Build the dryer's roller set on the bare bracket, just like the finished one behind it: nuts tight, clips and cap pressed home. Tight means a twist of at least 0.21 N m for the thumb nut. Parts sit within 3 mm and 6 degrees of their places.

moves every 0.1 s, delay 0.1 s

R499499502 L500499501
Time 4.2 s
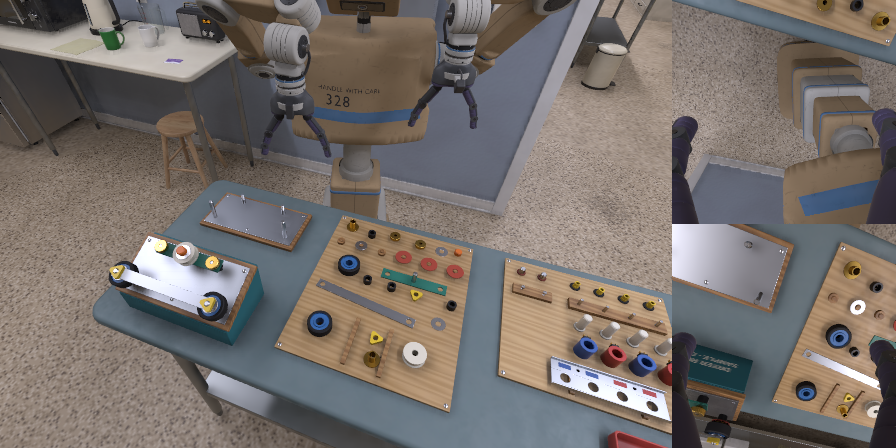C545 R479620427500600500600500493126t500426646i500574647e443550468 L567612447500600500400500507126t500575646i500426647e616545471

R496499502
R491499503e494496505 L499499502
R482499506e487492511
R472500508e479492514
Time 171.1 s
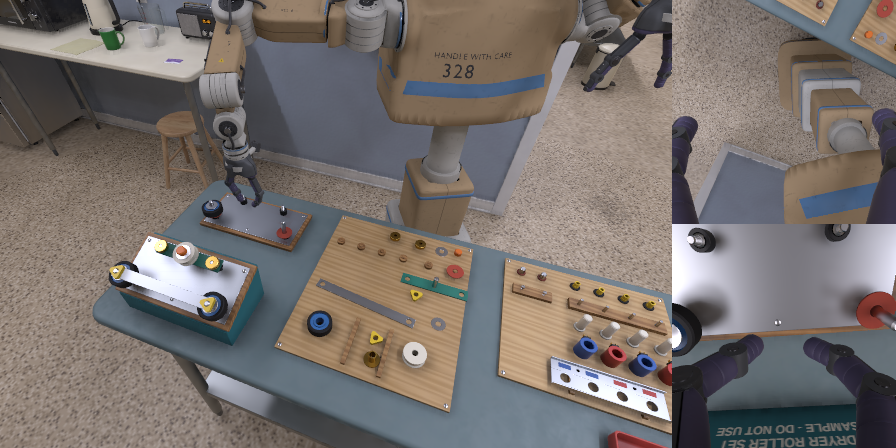C545 R449663431499600500589501454030t500476646i500523647e446565477 L646577423500600500401500489126t500575646i500426647e690510455

R542498488500499499500
R542499486500498499500
R541499486
R543498486500499500500
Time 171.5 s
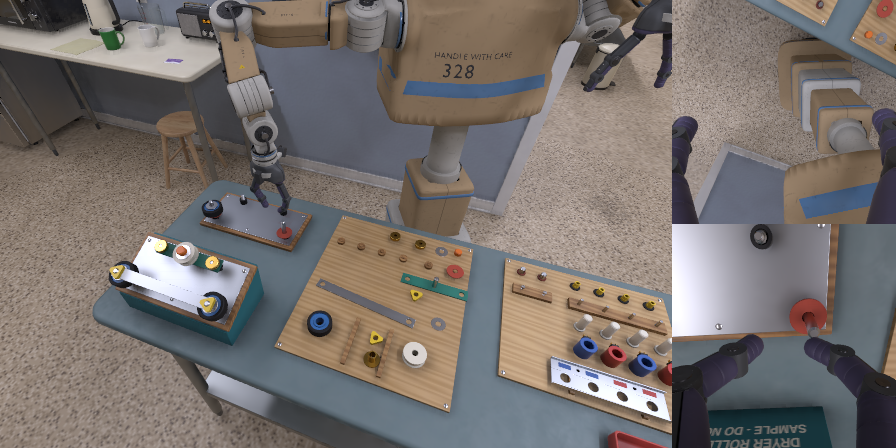C545 R468663424500600500590500456030t500476646i500523647e447567467 L646577423500600500401500489126t500575646i500426647e690510455

R543498485
R542498485500499499500
R542498485
R541498485500499500500e515505459
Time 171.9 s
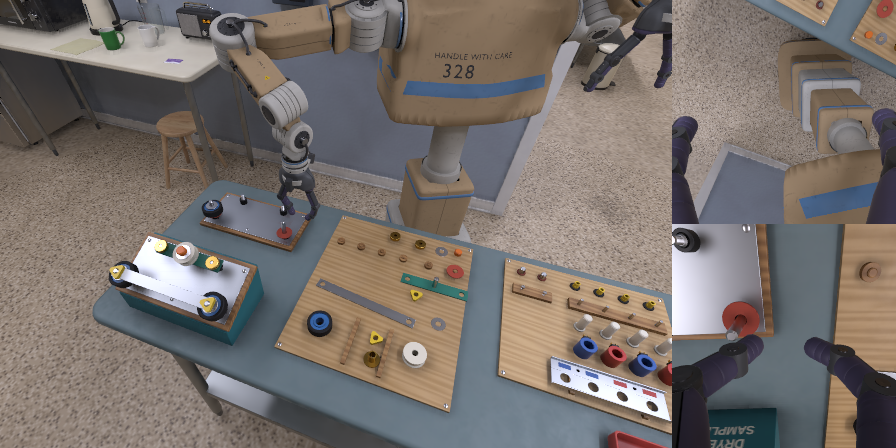C545 R486662417500600500590500457030t500476646i500523647e450571451 L646577423500600500401500489126t500575646i500426647e690510456

R540498486500499500500
R541498485
R541499486500499500500e525499459
R539500487500498500500e528492460
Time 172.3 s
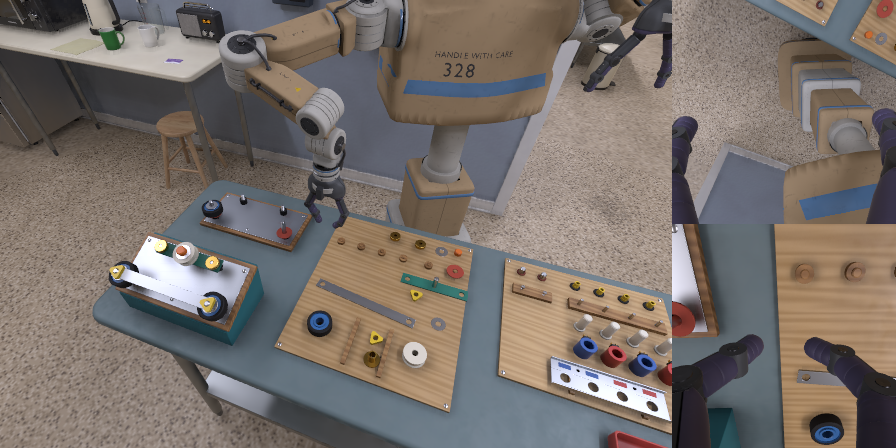C545 R501662411500600500591501458030t500476646i500523647e460572433 L646577423500600500401500489126t500575646i500426647e690509455

R539501486 Le498502500
R540502486e533496465
R540502486499499499500
R540501486499498500500
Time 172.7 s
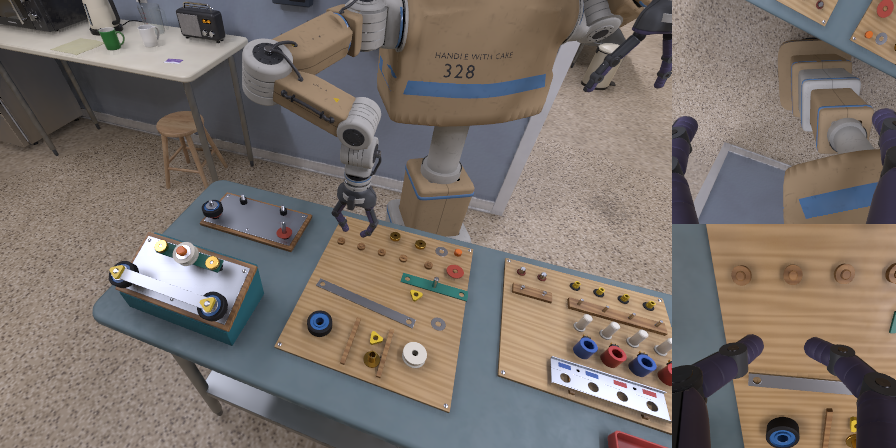C545 R518664403500600500591500459030t500476646i500523647e474570418 L646577423500600500401500489126t500575646i500426647e690510455

R540502486
R540502484e539501478
R540503484500499499500
R540504484
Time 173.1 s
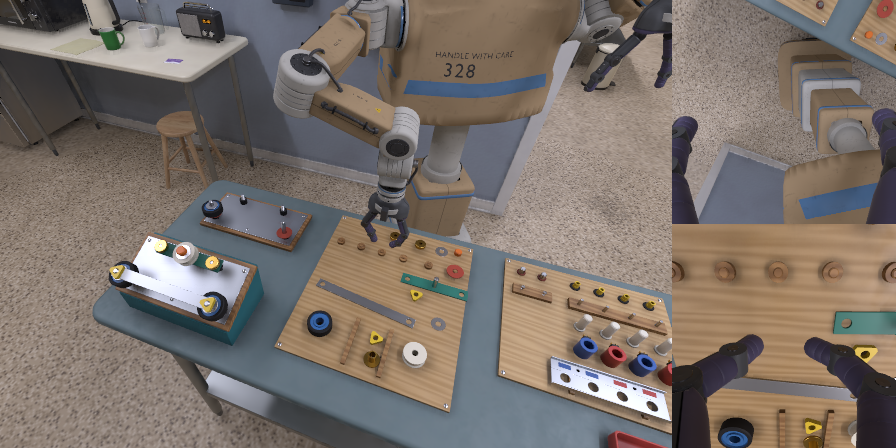C545 R539666395500600501592500461030t500476646i500523647e491572408 L646577423500600500401500489126t500575646i500426647e690509455

R538505484499499500500
R535505483499499500500
R533506484
R529508486499499499500
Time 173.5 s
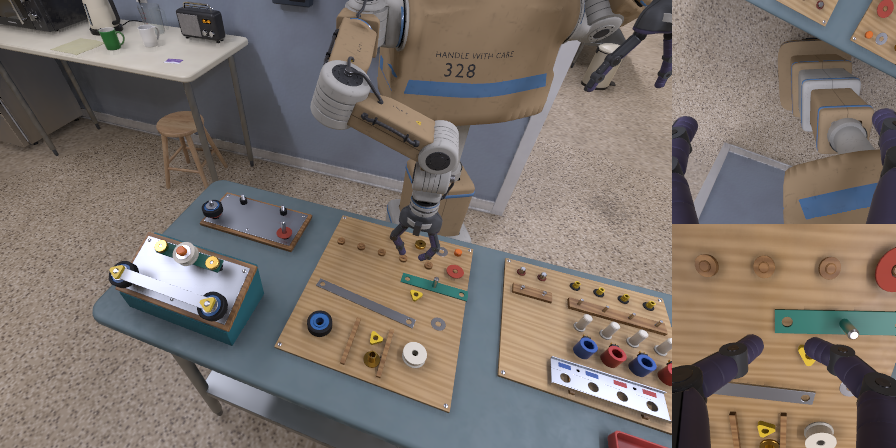C545 R554669387500600501593501462030t500476646i500523647e508575403 L646577423500600500401500489126t500575646i500426647e690509455

R524509488
R520508490499499500500
R516507492
R512506493
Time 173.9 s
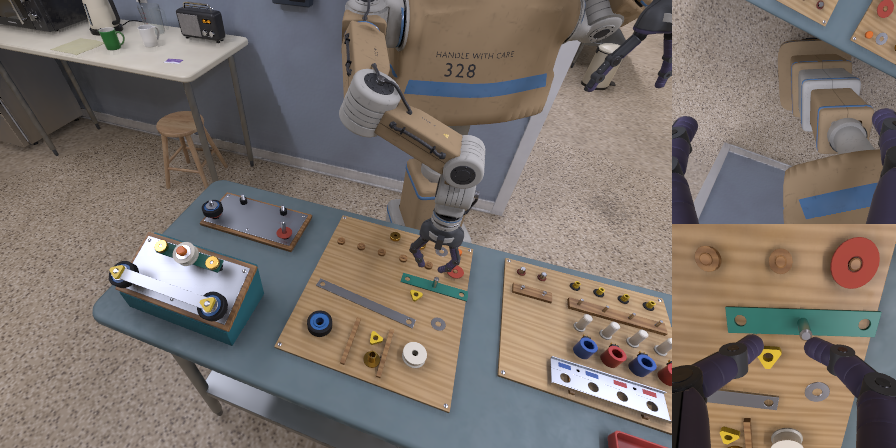C545 R562673382500600501593501463030t500476646i500523647e520578403 L646577423500600500401500489126t500575646i500426647e690509455

R509504495
R507503497
R504501499
hold
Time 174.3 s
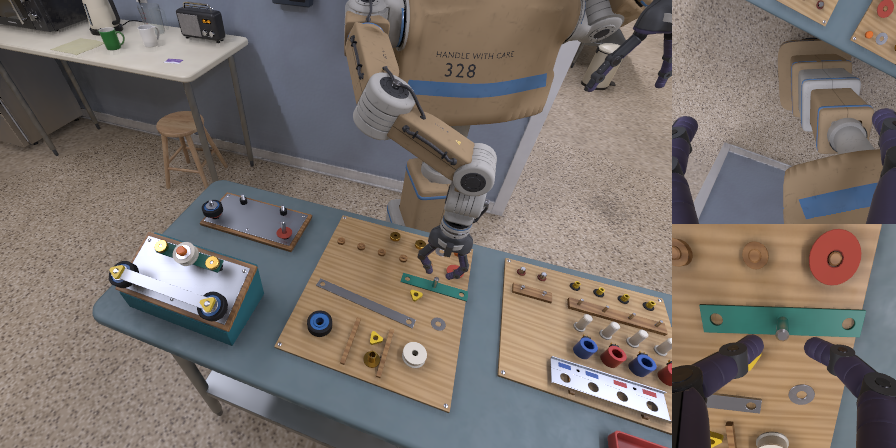C545 R565675381500600500593501463030t500476646i500523647e524579403 L646577423500600500401500489126t500575646i500426647e690509455

R500499501
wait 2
R499500501
R498503501
R498506502
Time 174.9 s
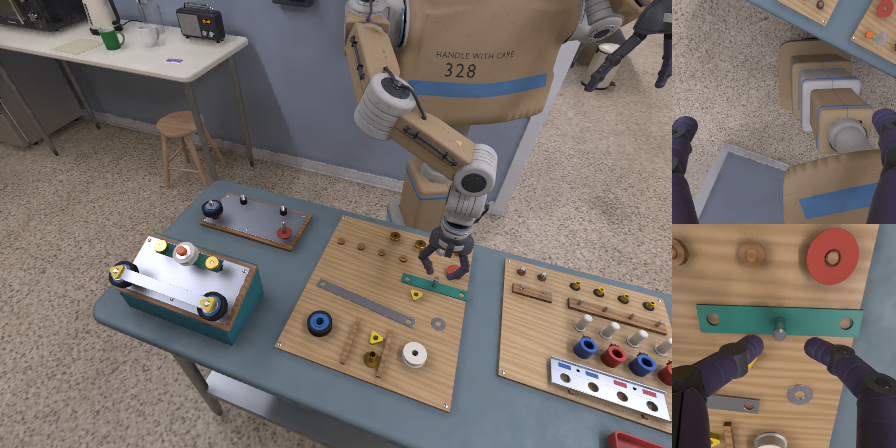C545 R565676380500600500593500463030t500476646i500523647e524580403 L646577423500600500401500489126t500575646i500426647e690509455

R498508502500499500500
R499509502
R499510502
R499510501
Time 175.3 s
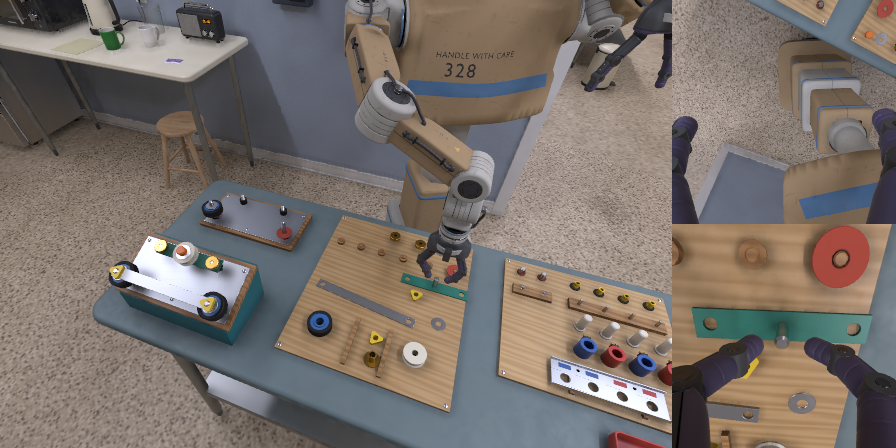C545 R565680381500600500593500464030t500476646i500523647e525583404 L646577423500600500401500489126t500575646i500426647e690509455

R498510501
R499508502
R500506501
R500503501
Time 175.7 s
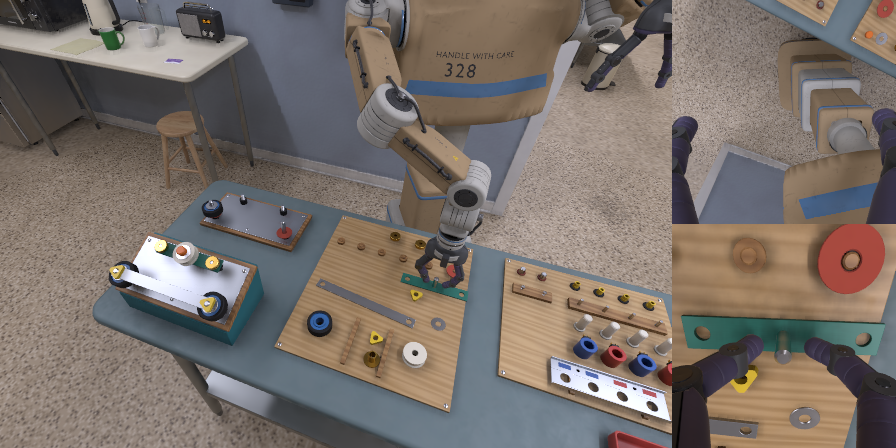C545 R565684381500600500593500464030t500476646i500523647e527585405 L646577423500600500401500489126t500575646i500426647e690509455

hold
hold
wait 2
R498498502
R497498502
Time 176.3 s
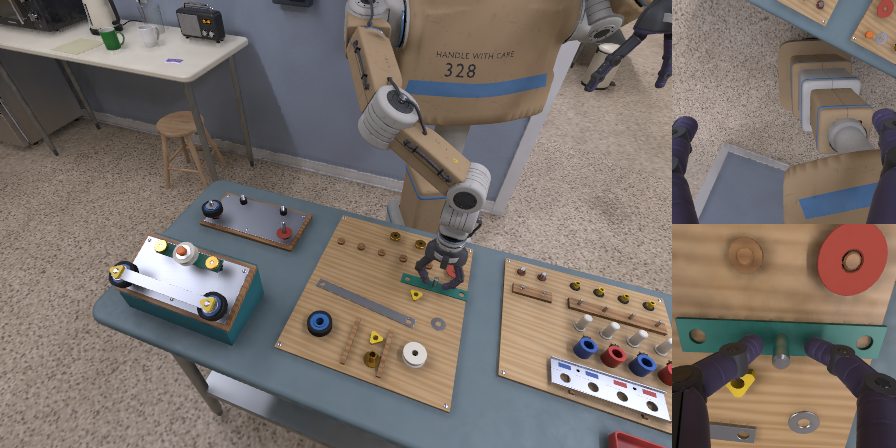C545 R565685381500600500593500464030t500476646i500523647e527586405 L646577423500600500401500489126t500575646i500426647e690509455

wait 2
R499499501
hold
Rt500506500i500494500
hold
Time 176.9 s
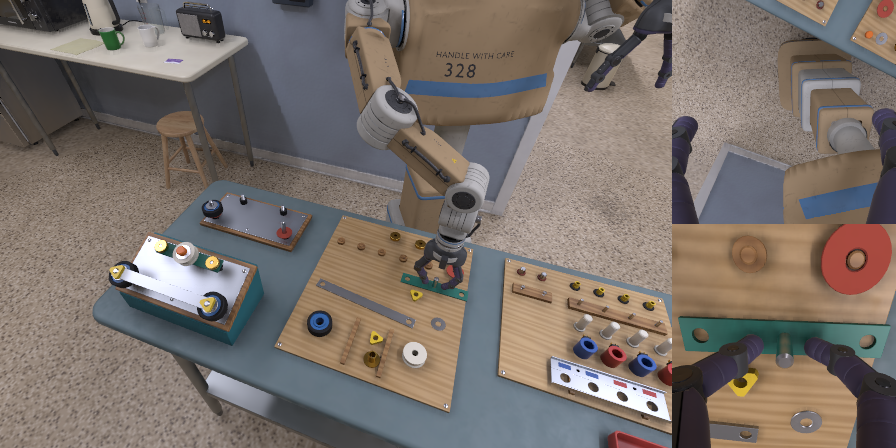C545 R564685381500600500593500464028t500478647i500522647e526586405 L646577423500600500401500489126t500575646i500426647e690509455

Rt500506500i500494500
Rt500506500i500494500
Rt500506500i500494500
Rt500506500i500494500
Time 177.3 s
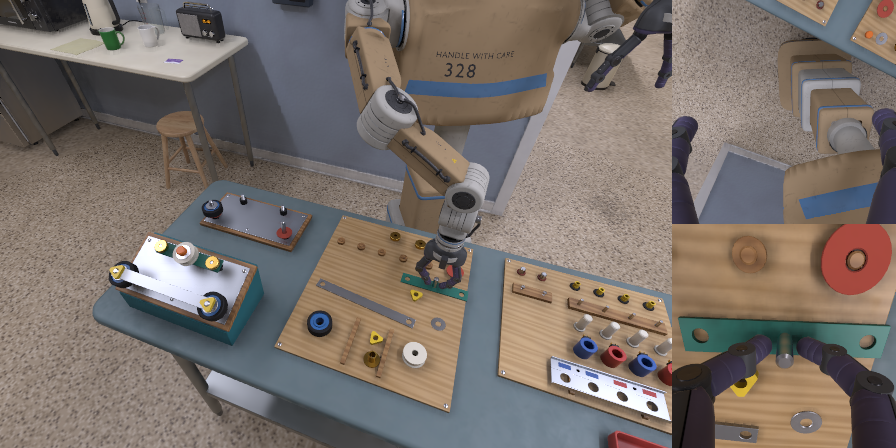C545 R564685381500600500593500464012t500486647i500515647e526586405 L646577423500600500401500489126t500575646i500426647e690509455

Rt500506500i500494500
Rt500503498i500496498
Rt500508496i500489495
Rt500512494i500482491
Rt500514493i500480490
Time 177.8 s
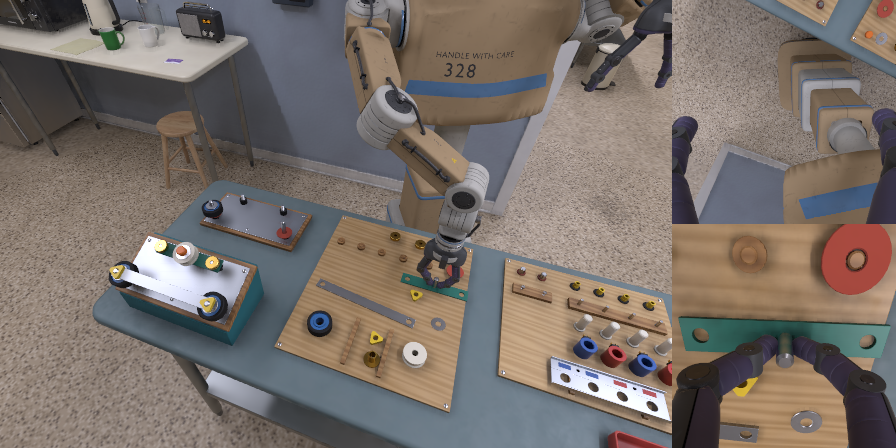C545 R564685381500600500593500464006t500489646i500512646e526586405 L646577423500600500401500489126t500575646i500426647e690509455

Rt500514494
R499498502t500513494
hold
Rt500509496i500486494
Rt500506498i500491497
R499495501
R499491501
